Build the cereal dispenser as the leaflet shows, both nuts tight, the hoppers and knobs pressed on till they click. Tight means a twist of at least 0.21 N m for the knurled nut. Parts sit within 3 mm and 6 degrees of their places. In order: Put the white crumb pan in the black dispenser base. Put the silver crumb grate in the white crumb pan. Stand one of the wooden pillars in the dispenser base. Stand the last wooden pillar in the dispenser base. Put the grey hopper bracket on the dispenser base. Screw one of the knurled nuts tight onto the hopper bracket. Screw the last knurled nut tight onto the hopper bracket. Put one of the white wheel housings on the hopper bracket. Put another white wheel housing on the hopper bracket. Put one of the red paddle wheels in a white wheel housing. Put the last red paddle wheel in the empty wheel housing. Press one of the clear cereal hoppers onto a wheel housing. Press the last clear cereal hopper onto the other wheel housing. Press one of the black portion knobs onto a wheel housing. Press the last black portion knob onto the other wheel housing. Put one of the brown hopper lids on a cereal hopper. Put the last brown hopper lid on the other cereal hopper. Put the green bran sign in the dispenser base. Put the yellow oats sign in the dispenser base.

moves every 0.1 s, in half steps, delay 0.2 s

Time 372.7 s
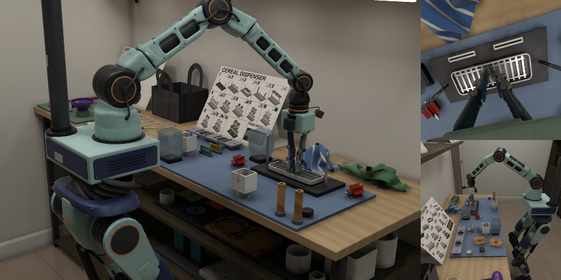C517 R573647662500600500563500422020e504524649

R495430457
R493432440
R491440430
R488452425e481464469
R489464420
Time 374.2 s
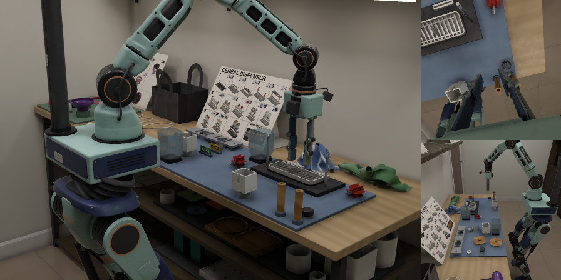C517 R566621604500600500564500423042e494502622

R487506421
R491516441
R495526461
R498538479
R500544489
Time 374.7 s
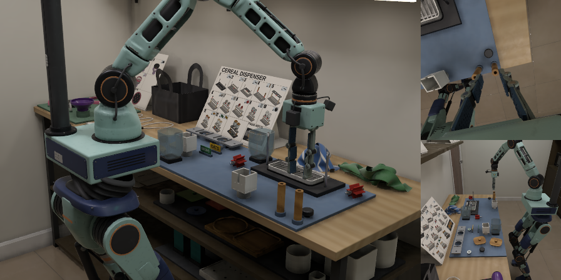C517 R563623584500600501565500424042e495503612

R502550495
R502550499
R500544500
R500534500
R500520500
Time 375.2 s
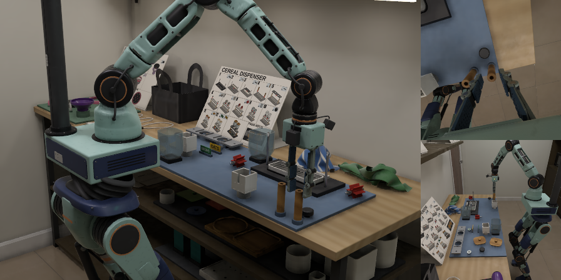C517 R563635582500600500565501424042e501508610

hold
hold
R500498500500500500467
hold
hold
hold
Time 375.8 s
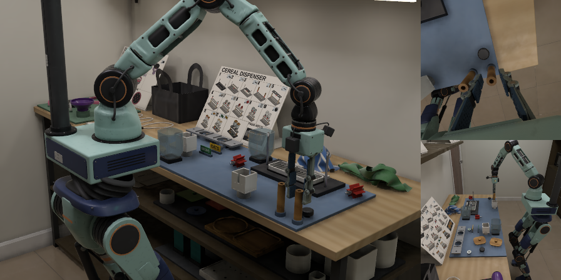C517 R563639582500600500565500424041e503510609

hold
hold
hold
hold
R500484500
R501468502
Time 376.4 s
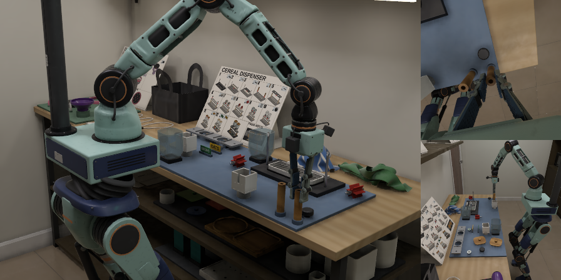C517 R563639582500600500565500424021e503510609

R501458502e484484513
R503454503
R513440505
R517428510
R520422518
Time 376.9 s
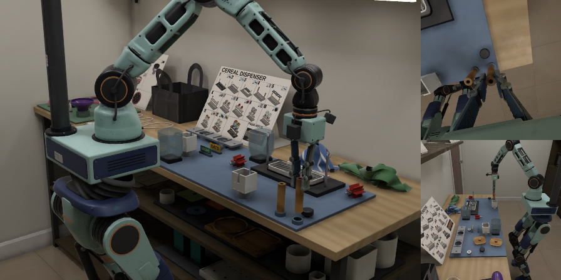C517 R564629582500600500565500424021e500507611

R524426527
R529440544
R533456560
R540466575
R542472580
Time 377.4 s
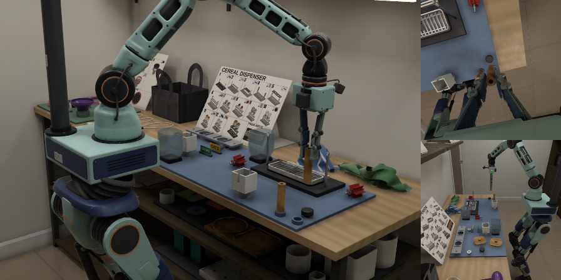C517 R570610590500600500564500424021e495502614

R541474583
R540474581
R541472583
R539474583
R541476583
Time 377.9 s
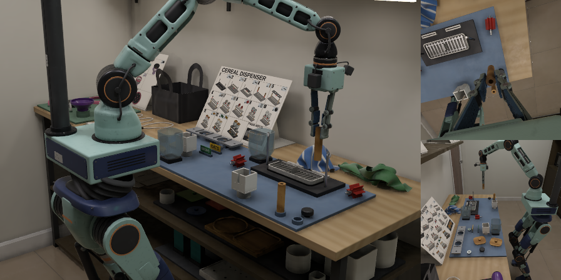C517 R581602612500600500565500424021e497505622

R540480581
R538496571
R533512558
R522522537
R512522519
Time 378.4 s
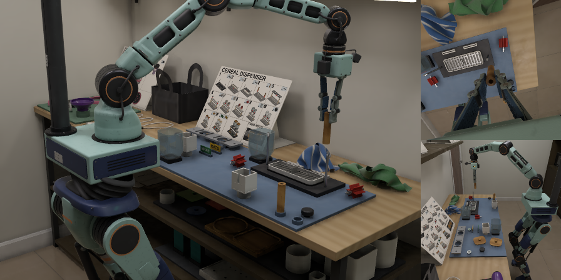C517 R591598633499600500565500424021e504514630

R505522507
R501522502
R500514500
hold
hold
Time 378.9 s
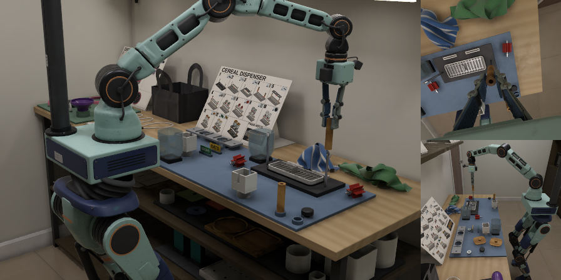C517 R593604637500600500565500424021e507518632

R500506500
R502512499
R500516500
R500514500
R500516500
R500520500
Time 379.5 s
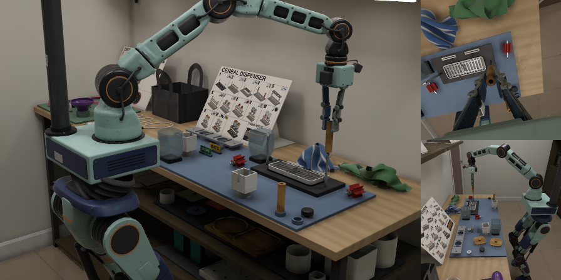C517 R593606637500600500565500424021e508519632

R499532498
R499540498
R499546498
R500544500
R500544500e507514512
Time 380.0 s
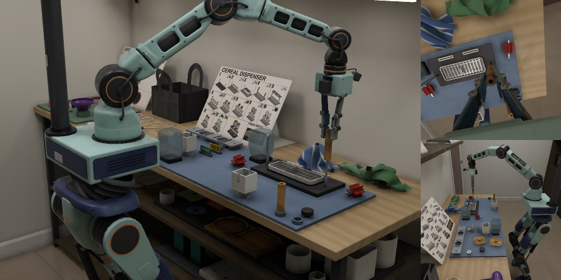C517 R593614637500600500565500424021e509521633

R498544501
R498544501
R500544500
R500540500
R501530502
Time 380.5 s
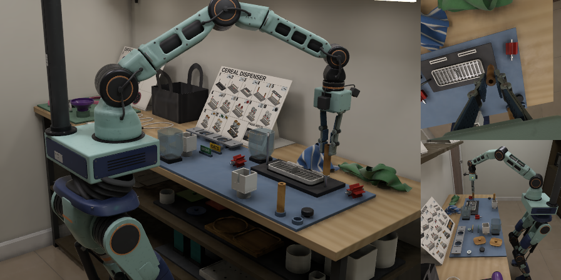C517 R593626637500600500565500424021e511525635

R500522500
R500518500
R501516502
R501514502
hold
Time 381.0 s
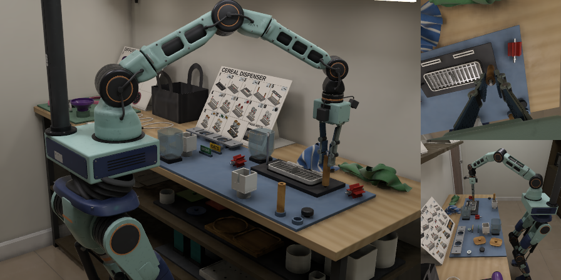C517 R593634637500600500565500424020e513528635

hold
R500502500500500500520
hold
hold
hold
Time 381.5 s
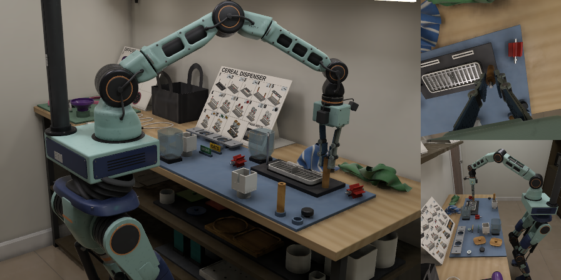C517 R593635637500600500565500424020e513529635

R500500500
hold
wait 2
R499482498
R499460498
R500436500
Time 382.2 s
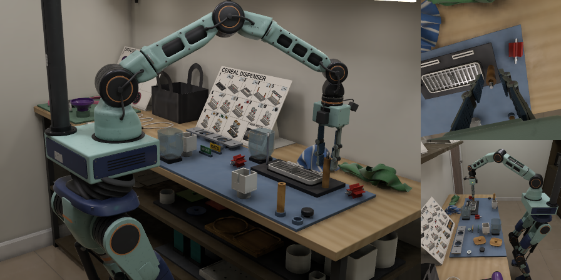C517 R593636637500600500565500424040e513529635

R500422500
R489426489
R477438475
R458468457
R443492441
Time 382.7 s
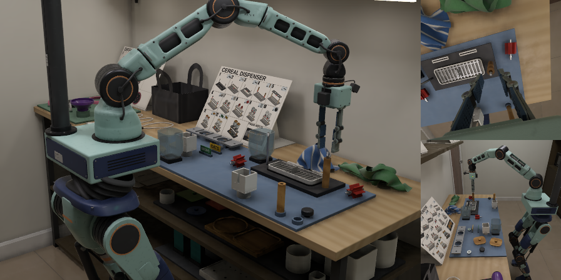C517 R592619636500600500565500424040e509521634

R435506432
R435510432
R435510432
R437508431
R433508428
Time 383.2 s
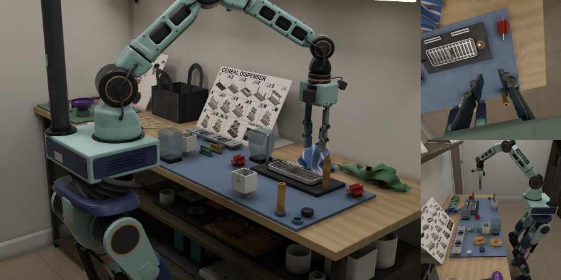C517 R578616621500600501565500424040e499508627

R433508428
R436510434e470476480
R441514440
R456524457
R470532469498500501500
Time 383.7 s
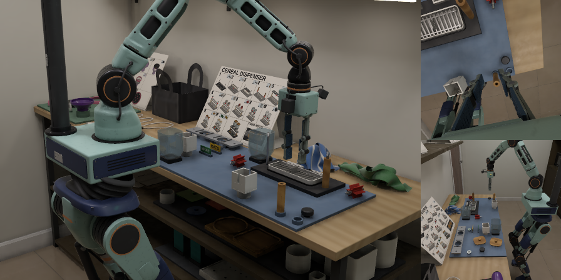C517 R561619602501600501565500424040e490499619

R483540485
R490546491
R496552495
R498552496
R499546498
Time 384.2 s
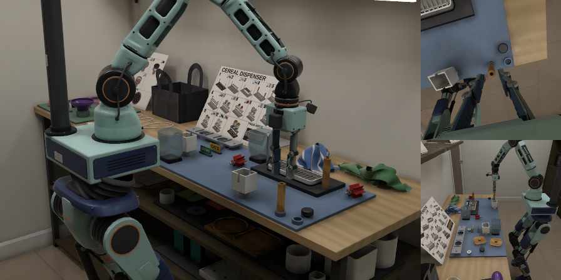C517 R553628594500600500565500424040e491499616

R499536498
R500520500
hold
hold
hold
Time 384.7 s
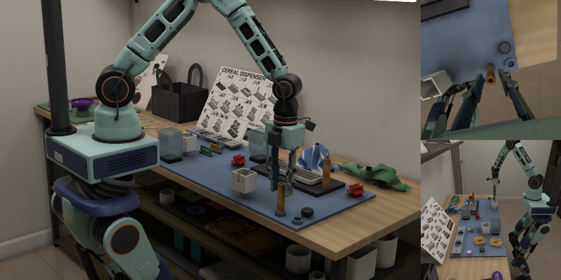C517 R553639594500600500565500424040e497504616

R500500500500500500469
hold
hold
hold
hold
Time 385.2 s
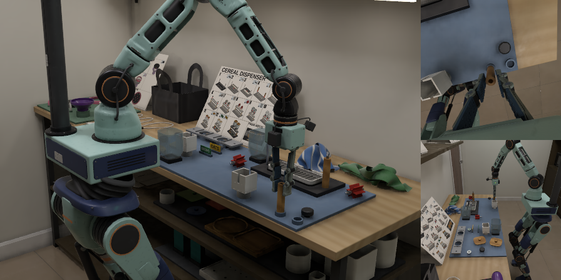C517 R553639594500600500565500424022e497504616

hold
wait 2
R500484500
R500468500
R500456500
R501452502
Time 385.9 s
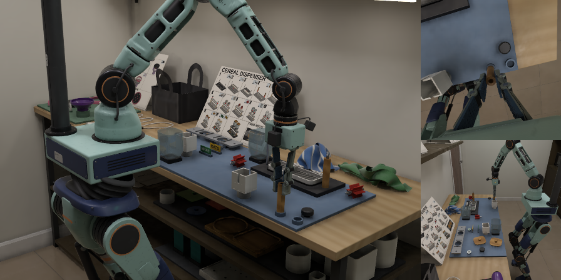C517 R553638594500600500565500424021e496504616

R505438507
R509424511
R509418516
R509420522
R506432536
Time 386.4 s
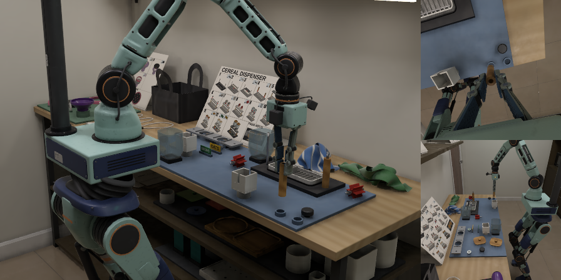C517 R554622595500600500565500424021e488497617

R504446557
R500462574
R497476586
R498484594
R497488598
